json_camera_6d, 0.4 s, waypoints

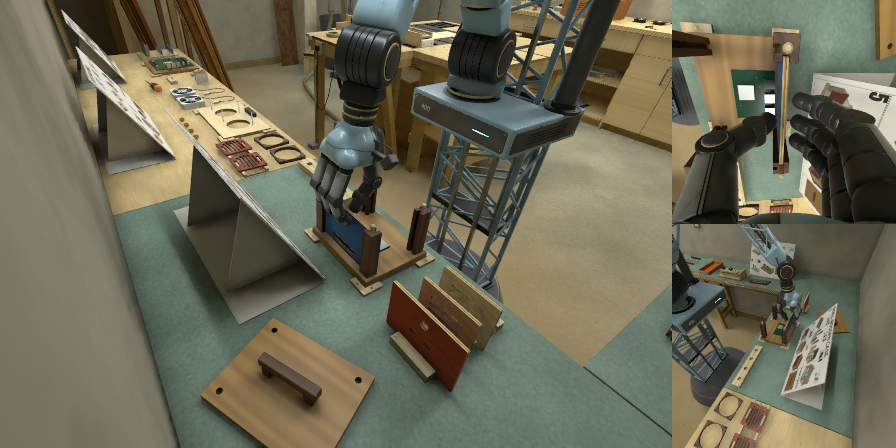R 21 -37 721, -10 81 58, -83 25 -49, 16, tips 0 -21 175, 30 19 178, 0 18 178, -30 18 178. Base. Camera 554, 2 -79 -62
{"arm": {"position": [0.021, -0.037, 0.721], "rotation": [0.542, 0.532, -0.650, -0.834, 0.246, -0.494], "gripper": 0.016, "thumb": [0.000, -0.021, 0.175], "index": [0.030, 0.019, 0.178], "middle": [0.000, 0.018, 0.178], "ring": [-0.030, 0.018, 0.178]}, "base": [0.000, 0.000, 0.000]}

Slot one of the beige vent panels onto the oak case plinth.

{"arm": {"position": [0.022, -0.074, 0.692], "rotation": [0.542, 0.533, -0.650, -0.834, 0.247, -0.493], "gripper": 0.017, "thumb": [0.000, -0.021, 0.175], "index": [0.030, 0.019, 0.178], "middle": [0.000, 0.019, 0.178], "ring": [-0.030, 0.019, 0.178]}, "base": [0.000, 0.000, 0.000]}
